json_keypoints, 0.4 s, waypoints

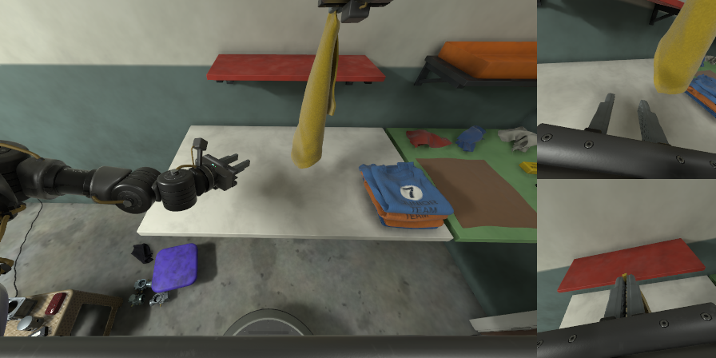R 629 -134 1336, 93 4 -36, 4 -100 0, 4. L 551 85 994, 78 -55 -31, -57 -82 0, 36. Base. Head 0 49. Camera 129 0 1392, 66 0 -75, 0 -100 0
{"right": {"points": [516.9, -138.4, 1379.7, 628.1, -122.2, 1335.9, 629.0, -146.1, 1335.9]}, "left": {"points": [458.2, 150.0, 1032.2, 535.4, 61.6, 994.5, 567.5, 107.5, 994.4]}, "base": [0.0, 0.0, 0.000], "head": [-0.002, 0.849]}

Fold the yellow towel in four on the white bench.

{"right": {"points": [516.9, -138.0, 1380.0, 628.1, -123.4, 1336.1, 628.9, -144.9, 1336.1]}, "left": {"points": [458.1, 150.4, 1032.4, 535.1, 61.8, 994.9, 567.3, 107.6, 994.8]}, "base": [0.3, 0.0, 0.001], "head": [-0.002, 0.839]}
